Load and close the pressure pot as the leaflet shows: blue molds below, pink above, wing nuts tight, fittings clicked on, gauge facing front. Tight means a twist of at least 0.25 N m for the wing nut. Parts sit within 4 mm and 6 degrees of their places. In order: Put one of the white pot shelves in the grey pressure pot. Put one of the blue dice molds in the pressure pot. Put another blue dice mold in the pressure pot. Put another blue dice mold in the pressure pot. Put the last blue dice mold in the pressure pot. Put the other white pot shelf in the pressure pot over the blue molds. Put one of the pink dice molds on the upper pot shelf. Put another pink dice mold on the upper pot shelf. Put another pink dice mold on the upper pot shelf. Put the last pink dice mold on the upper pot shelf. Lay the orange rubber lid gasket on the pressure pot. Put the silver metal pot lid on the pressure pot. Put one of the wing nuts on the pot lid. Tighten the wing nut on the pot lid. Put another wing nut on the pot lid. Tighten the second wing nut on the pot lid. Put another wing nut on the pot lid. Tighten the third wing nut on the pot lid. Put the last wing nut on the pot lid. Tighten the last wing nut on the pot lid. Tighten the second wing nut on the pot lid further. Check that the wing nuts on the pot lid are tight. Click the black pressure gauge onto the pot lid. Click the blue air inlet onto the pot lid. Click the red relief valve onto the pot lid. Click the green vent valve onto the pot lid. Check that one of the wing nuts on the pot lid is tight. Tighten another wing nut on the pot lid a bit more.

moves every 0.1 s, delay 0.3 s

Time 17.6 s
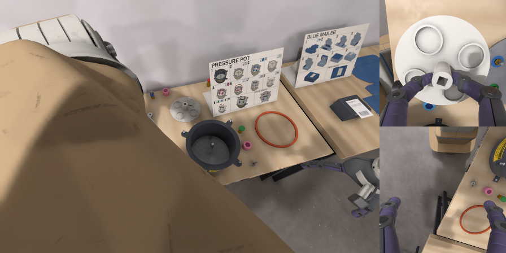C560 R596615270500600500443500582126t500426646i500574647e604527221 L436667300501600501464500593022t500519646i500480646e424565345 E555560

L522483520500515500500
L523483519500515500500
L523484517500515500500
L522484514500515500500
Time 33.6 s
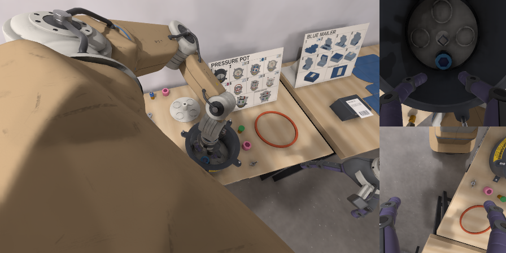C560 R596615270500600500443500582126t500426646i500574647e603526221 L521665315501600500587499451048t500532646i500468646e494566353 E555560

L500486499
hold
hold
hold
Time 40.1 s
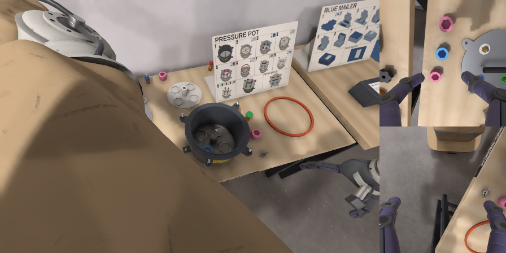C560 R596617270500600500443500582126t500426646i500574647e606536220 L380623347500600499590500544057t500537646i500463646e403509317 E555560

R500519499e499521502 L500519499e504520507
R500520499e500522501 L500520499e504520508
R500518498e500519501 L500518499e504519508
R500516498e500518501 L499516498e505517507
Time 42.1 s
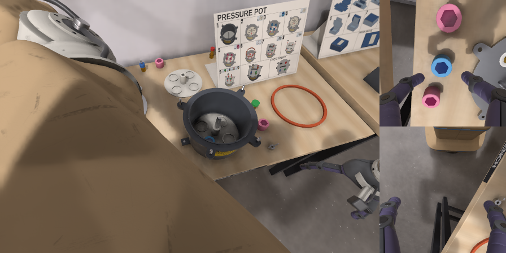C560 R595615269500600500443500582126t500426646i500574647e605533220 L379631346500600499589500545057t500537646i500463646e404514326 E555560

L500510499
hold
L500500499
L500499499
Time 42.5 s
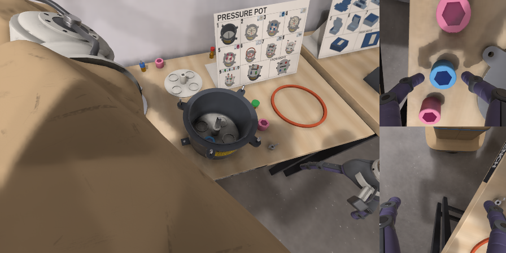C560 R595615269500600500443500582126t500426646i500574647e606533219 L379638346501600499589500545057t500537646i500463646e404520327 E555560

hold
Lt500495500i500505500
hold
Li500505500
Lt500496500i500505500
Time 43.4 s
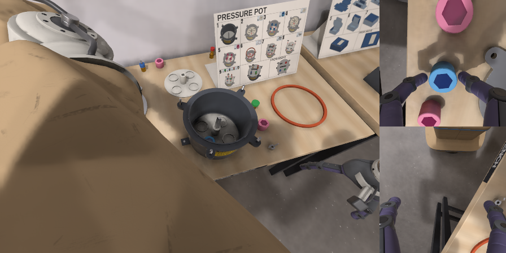C560 R595615269500600500443500582126t500426646i500574647e605533220 L379640346500600499589500545044t500530646i500470647e403521328 E555560

Lt500500501i500501500
Lt500494498i500510497
Lt500488496i500519494
Lt500483494i500524491
hold
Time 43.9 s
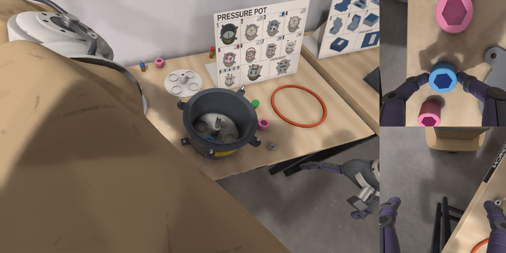C560 R595615269500600500443500582126t500426646i500574647e605533220 L379640346500600499589500545039t500529646i500473647e403521328 E555560

Lt500484495i500524491e498502497
Li500524492e492504487
Le487507478
Le486511475
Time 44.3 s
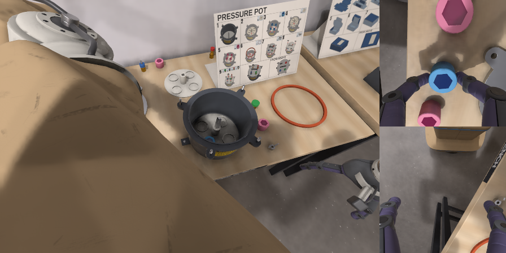C560 R595615269500600500443500582126t500426646i500574647e605533219 L379640346500600499589500545036t500527645i500474646e403521328 E555560

Le488515476
Le489519476
L500498499e491522478
Le493525480
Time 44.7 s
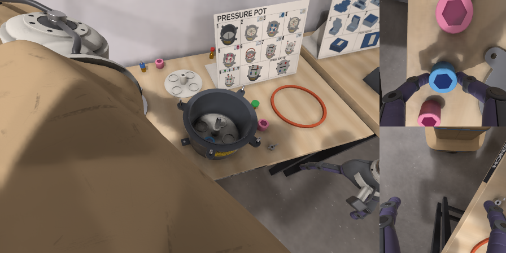C560 R595615269500600500443500582126t500426646i500574647e606534220 L379640346500600499589500545036t500527645i500475646e397526316 E555560

Le495527483
Le497528486
hold
hold
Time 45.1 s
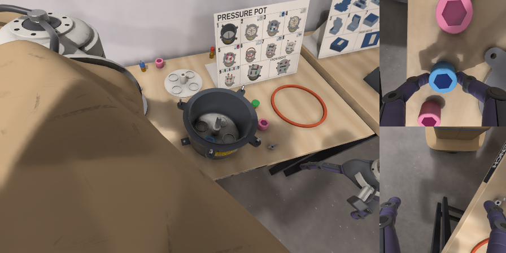C560 R595615269500600500443500582126t500426646i500574647e606533220 L379640347500600500589500545036t500527645i500475646e394535306 E555560

hold
L500493499
L499486499
L499478499e500480501
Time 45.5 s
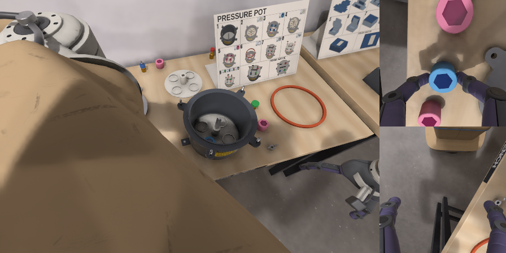C560 R595616269500600500443500582126t500426646i500574647e605534220 L379641347500600499589500545036t500527645i500475646e394540305 E555560

L502472501e502470505
L512474510e504470512
L522480519500501499500e506480518
L528488526500502499500
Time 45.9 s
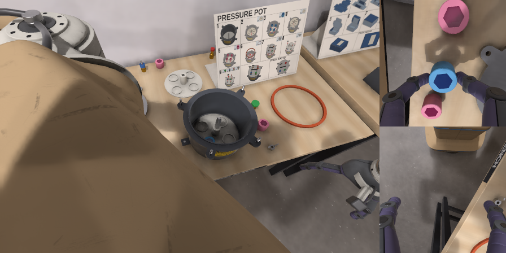C560 R595615269500600500443500582126t500426646i500574647e606533220 L379631347500600499589500545036t500527645i500475646e394531305 E555560

L532495530501503500500
L534497533501503500500
L535498532500503499500
L535498532500503499500e512508532
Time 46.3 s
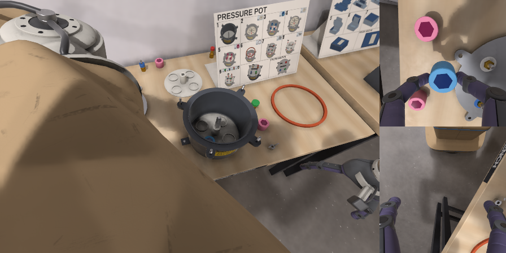C560 R595614269500600500443500582126t500426646i500574647e605533220 L390626358500600499590500543036t500527645i500475646e396525313 E555560

L535498531501504500500e513509530
L536498528501505500500e515507530
L538497525500505500500e516506528
L541496523501507500500e518507528
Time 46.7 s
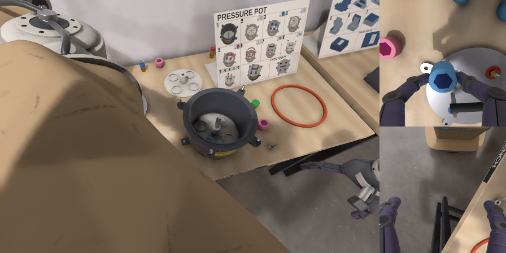C560 R595615269500600500443500582126t500426646i500574647e605533219 L404626371501600499592499539036t500527645i500475646e400527323 E555560

L542497519501508500500e519507526
L543498516500508500500e520507526
L545499514500509500500
L544497513501510500500
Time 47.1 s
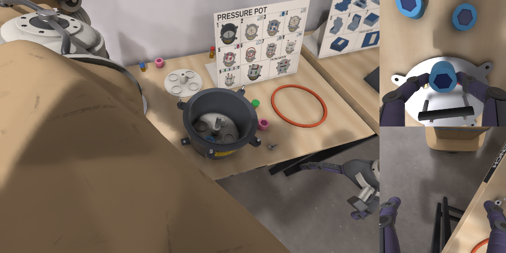C560 R595614269500600500443500582126t500426646i500574647e605533219 L423625383501600500596500529036t500527645i500475646e408530337 E555560

L545497513500510500500
L545497513500510500500
L546497513500510500500
L545496511500511499500
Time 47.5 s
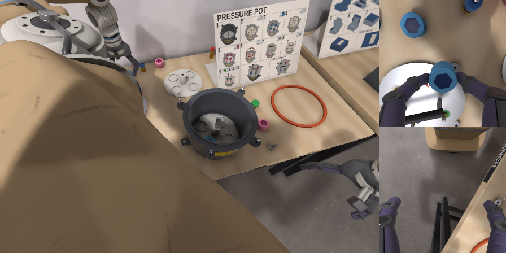C560 R595615269500600500443500582126t500426646i500574647e605533219 L440626388500600500599500517036t500527645i500475646e415533345 E555560

L545495508501512499500
L543490500501514500500
L540486492501516500500
L533483486500517500500
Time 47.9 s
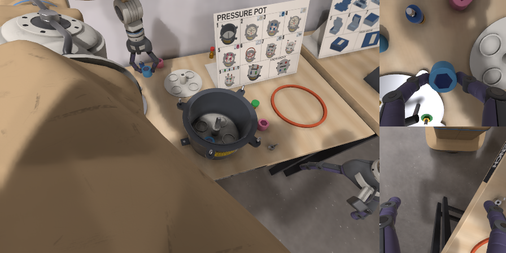C560 R595615269500600500443500582126t500426646i500574647e605533219 L459625394501600499600499501036t500527645i500475646e427537354 E555560

L524483482500516500500
L521483478500516500500
L523481476500517500500
L524480475500518500500
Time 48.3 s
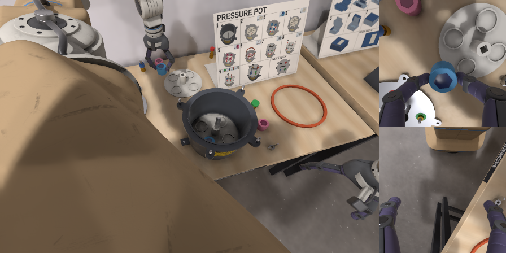C560 R595615269500600500443500582126t500426646i500574647e605533219 L475619391500600500597500477036t500527645i500475646e435538358 E555560

L524480474499519500500
L523481474499519500500
L523481475499518500500
L523481476499518500500
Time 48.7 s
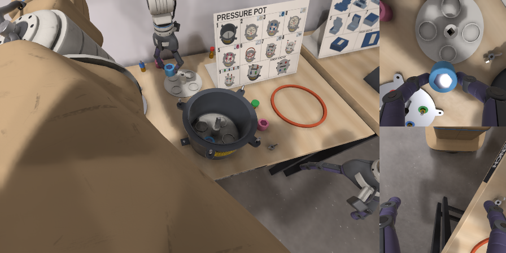C560 R595615269500600500443500582126t500426646i500574647e605533219 L486611380500600500586500450035t500527645i500475646e439531360 E555560

L523479475500519500500
L521481476500518500500
L520483476499518500500e520480501
L518487478499518500500e518479499
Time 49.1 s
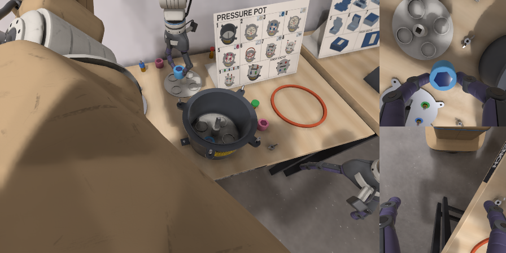C560 R595615269500600500443500582126t500426646i500574647e605533219 L496604370500600501569501428035t500527645i500475646e446524361 E555560

L515490479499518500500e516483498
L511492479500518500500e514490499
L509494479500519499500e512493500
L508497479499518499500e512494500
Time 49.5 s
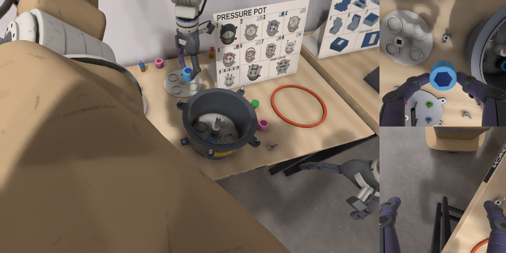C560 R595614269500600500443500582126t500426646i500574647e605533219 L504598361499600500547501412035t500527645i500475646e453515361 E555560

L507499480499518500500
L508499480500518500500
L508498481500518500500
L508498480500518500500
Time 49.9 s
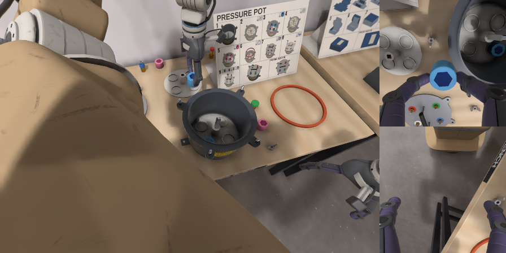C560 R595615269500600500443500582126t500426646i500574647e605533219 L507598353500600500524500403035t500527645i500475646e457514361 E555560

L508499480500518500500
L508499480500519500500
L508498480499519500500
L507498481499518500500
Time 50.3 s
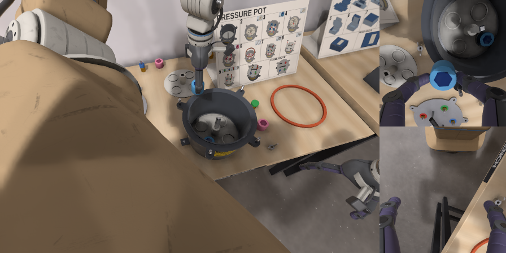C560 R595615269500600500443500582126t500426646i500574647e605533219 L511598344500600501493501400035t500527645i500475646e464511361 E555560

L507499481500518500500
L507507484500515500500e519498497
L505519489500510500500e518508501
L502526494500506500500e514519505
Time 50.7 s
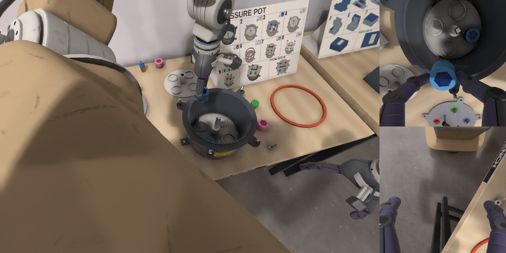C560 R595615269500600500443500582126t500426646i500574647e605533219 L514598338500600501469501405035t500527645i500475646e469509360 E555560

L500528497e511522505
L500529498e510520504
L500529497e510520504
L500528498e509520504
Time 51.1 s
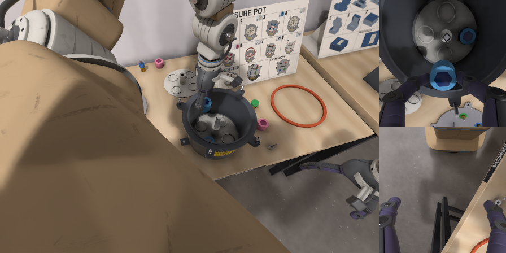C560 R594614269500600500443500582126t500426646i500574647e604533220 L516608334499600501456501410035t500527645i500475646e478514361 E555560

L500527499e508519503
L500528498e509520502
L500526498e508520501
L499521498e505516501
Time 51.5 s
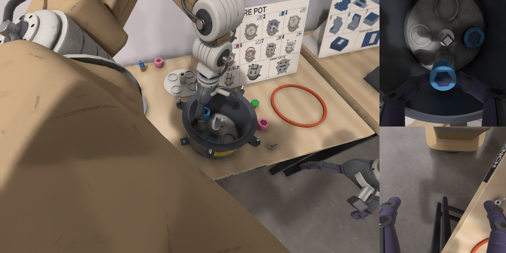C560 R595614269500600500443500582126t500426646i500574647e605533219 L516620334499600501456500410035t500527645i500475646e481521362 E555560

L499515498
L499507499
L499502498
hold
